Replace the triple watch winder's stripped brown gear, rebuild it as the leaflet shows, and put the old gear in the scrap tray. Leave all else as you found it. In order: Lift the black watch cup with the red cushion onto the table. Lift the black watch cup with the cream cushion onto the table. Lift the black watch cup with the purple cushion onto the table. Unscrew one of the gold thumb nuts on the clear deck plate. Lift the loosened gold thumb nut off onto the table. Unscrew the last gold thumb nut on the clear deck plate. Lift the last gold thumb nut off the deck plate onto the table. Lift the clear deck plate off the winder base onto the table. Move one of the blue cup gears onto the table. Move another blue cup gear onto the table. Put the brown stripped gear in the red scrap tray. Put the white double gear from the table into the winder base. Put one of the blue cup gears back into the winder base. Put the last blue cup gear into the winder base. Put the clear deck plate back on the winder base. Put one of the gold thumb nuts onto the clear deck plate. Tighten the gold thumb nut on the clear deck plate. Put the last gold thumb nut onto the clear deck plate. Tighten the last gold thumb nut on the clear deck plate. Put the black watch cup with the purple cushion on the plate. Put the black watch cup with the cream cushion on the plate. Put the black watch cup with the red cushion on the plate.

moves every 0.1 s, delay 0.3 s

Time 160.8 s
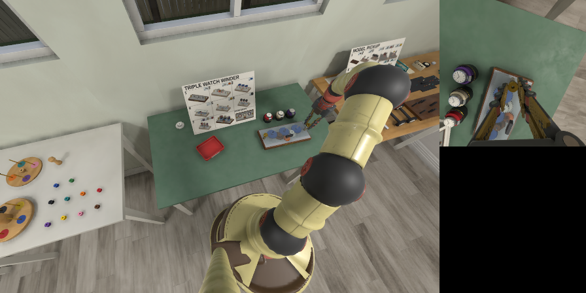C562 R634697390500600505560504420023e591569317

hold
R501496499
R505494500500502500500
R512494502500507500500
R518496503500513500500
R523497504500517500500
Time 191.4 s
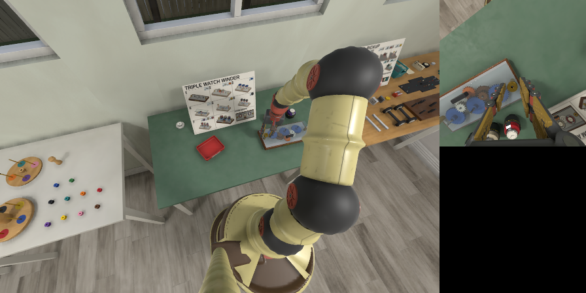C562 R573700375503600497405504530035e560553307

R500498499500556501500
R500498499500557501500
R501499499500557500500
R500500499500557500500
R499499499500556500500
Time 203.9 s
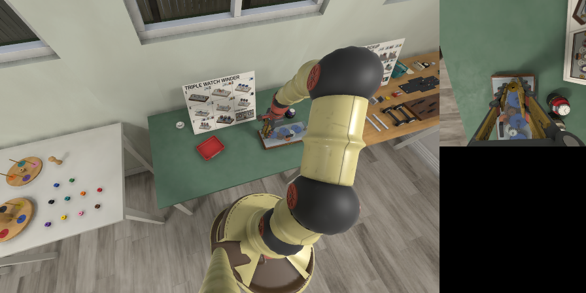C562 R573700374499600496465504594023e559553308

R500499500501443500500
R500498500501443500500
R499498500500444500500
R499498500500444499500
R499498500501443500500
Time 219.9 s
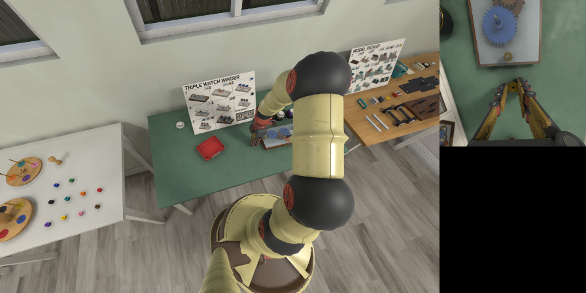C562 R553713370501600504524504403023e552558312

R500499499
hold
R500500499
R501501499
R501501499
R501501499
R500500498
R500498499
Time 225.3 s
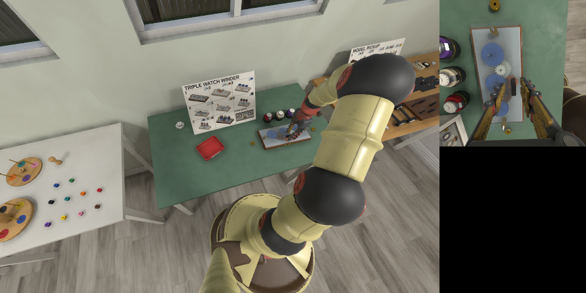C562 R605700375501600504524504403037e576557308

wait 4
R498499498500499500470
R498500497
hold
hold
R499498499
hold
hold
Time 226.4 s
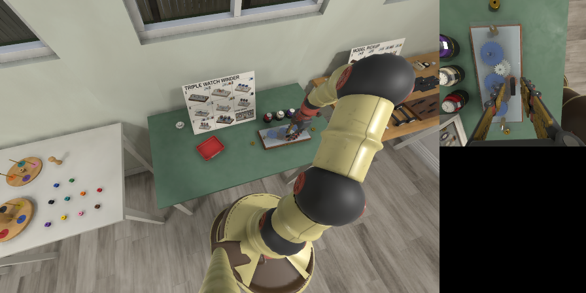C562 R604700374501600504525504403037e576557308

hold
hold
hold
hold
hold
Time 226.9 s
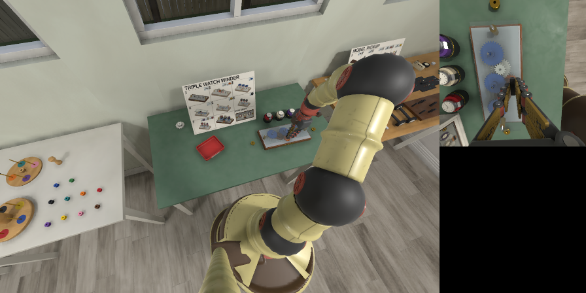C562 R604700374501600504525504403012e576557308

R499496499
R499495499
R499494499
R498494498
R498494498
R498494499
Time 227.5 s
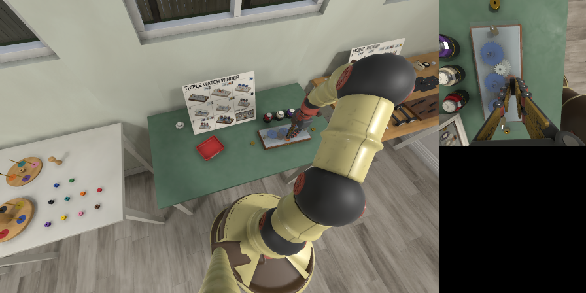C562 R604700374501600504525503403011e576557308

R498493499
R498493499
R499493499
R499494498
R500494498
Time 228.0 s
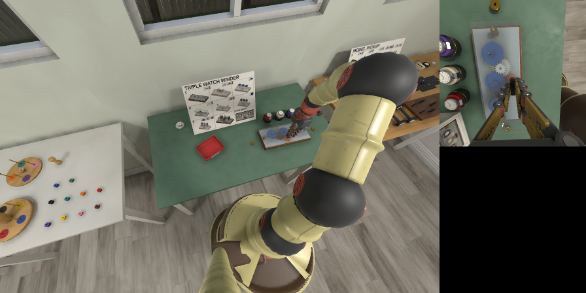C562 R604698374501600504524503403011e575556307

R500495499
R500495499
R500494500
R499494499
hold
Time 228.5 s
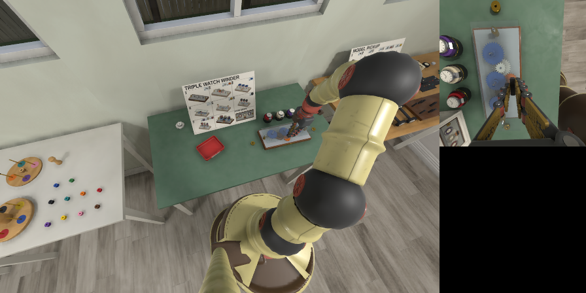C562 R604696374501600504525504403011e575555306

R499496499
R499497499
hold
hold
R499496498
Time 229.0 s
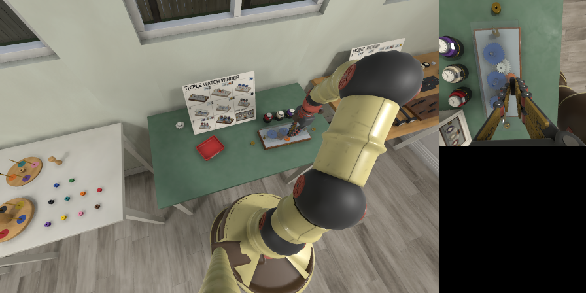C562 R604695374501600504525504403011e575554305

R499495496
R498494491
R498494486
R498495479
R498497474
R497499471
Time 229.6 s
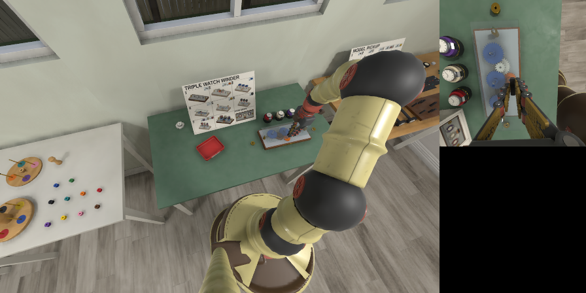C562 R604694373501600504525504403011e574553304

R497499470
R497499469
R497498469
R497498469
R498498469
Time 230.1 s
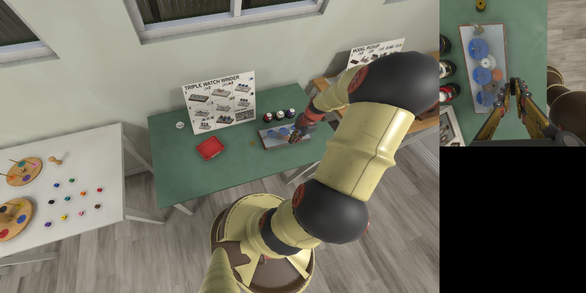C562 R603694361501600504525504403011e573549297

R498500470
R497502474
R497509482
R498517489
R498524495
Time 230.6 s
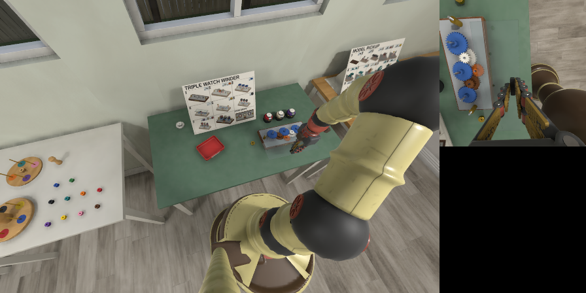C562 R602694346501600505525504403011e572545288

R498526498
R499521500
R500517499
R500512499
R500510498
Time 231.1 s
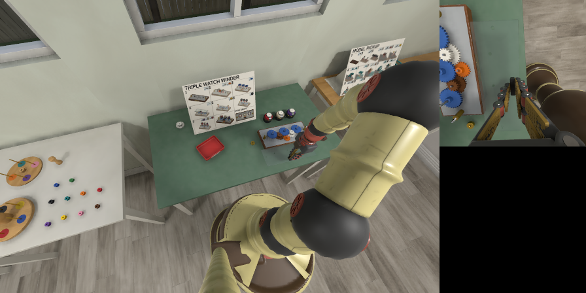C562 R602704341501600504525503403011e574549292

R499506499
R499503499
hold
R499499499
hold
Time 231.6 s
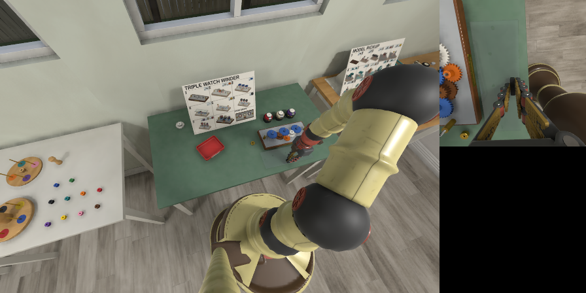C562 R602711341501600504525503403011e577553296

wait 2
R499498500
R499499500
R499500499
R500500498
R500500498501500500500
R499500499
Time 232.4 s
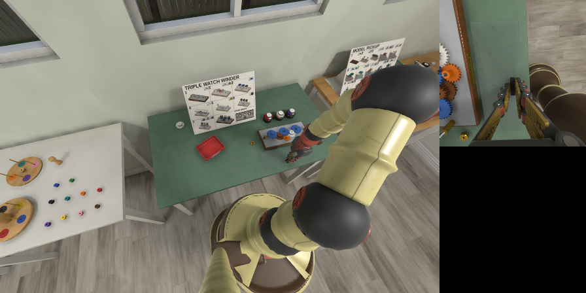C562 R602712342501600504525503403011e577554297

R498500499
hold
R499500499
R500500499
R499498499
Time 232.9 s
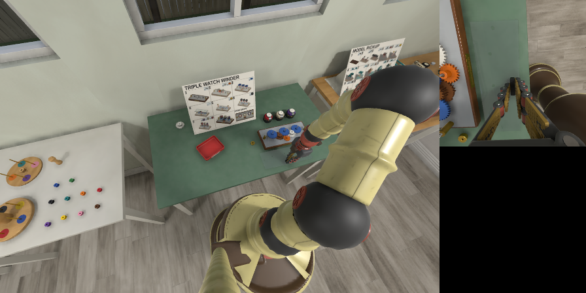C562 R602713341501600504525504403011e578554297

R499498499
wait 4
R499498499500500500518
hold
hold
hold
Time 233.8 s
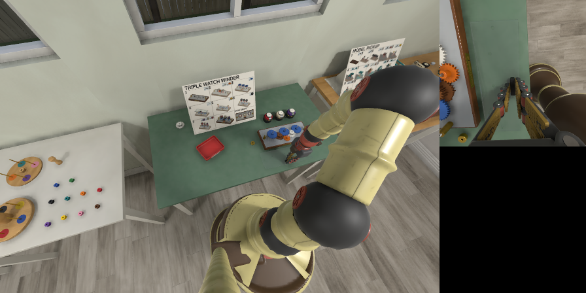C562 R601713341501600504525504403011e578555297

hold
hold
hold
hold
hold
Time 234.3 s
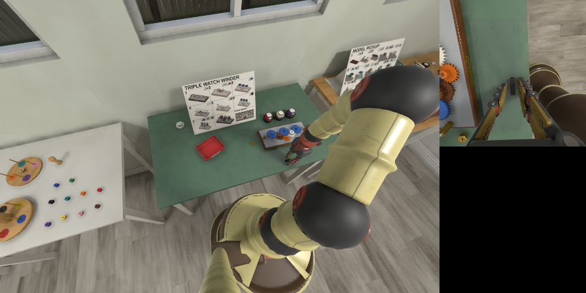C562 R601713341501600504525504403030e578555297

hold
R499495499
R500491500
R500488500
R499487499
R499486499500504500500
R500485499500508500500
R500484499500514500500
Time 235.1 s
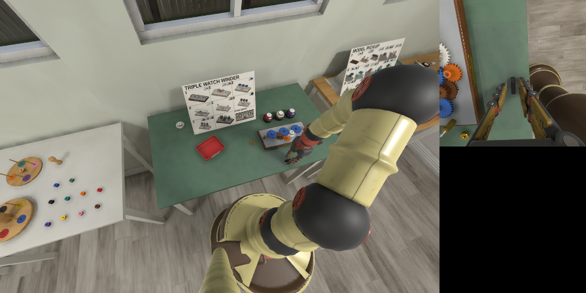C562 R602711342501600505525504403030e577553296

R499484499500518500500
R499484499500520500500
R499485498500520500500
R499486498499521500500
R499486499500521500500
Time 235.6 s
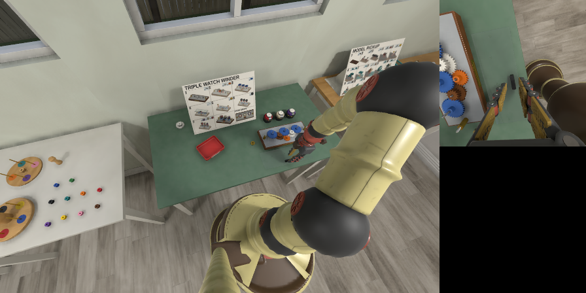C562 R602704342502600504508504400030e574549292

R499486501500520500500
R498487502500520500500
R497489504500520500500
R496491506500520500500
R495493508500520500500
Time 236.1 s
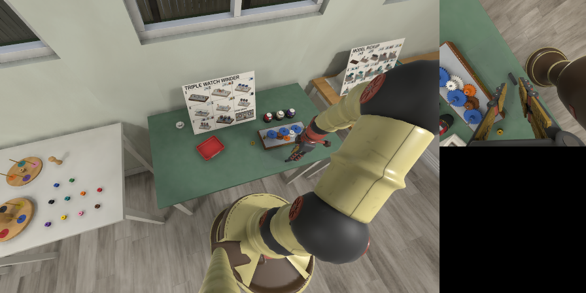C562 R602697342503600503472504404030e572546287

R494494509500521500500
R493495510500521500500
R493495510500520500500
R493496510500520501500
R493496511500520501500
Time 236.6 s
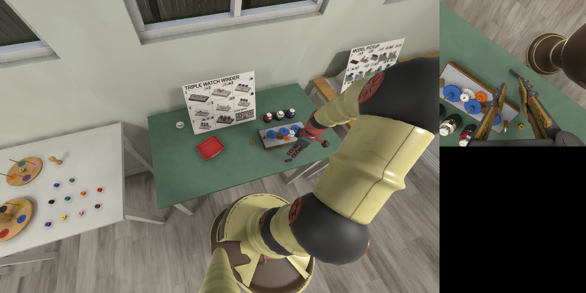C562 R601694346505600502440504420030e570545287

R494496511500520500500
R494497511500520500500
R494497511501520500500
R493497512501521500500
R494496512500521500500
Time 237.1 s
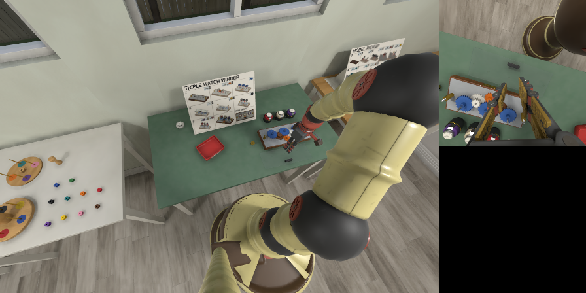C562 R598692352504600500416504446030e569545290

R494496512500520500500
R494495512500520500500
R493495511500520500500
R493496511500520500500
R493496511501520500500
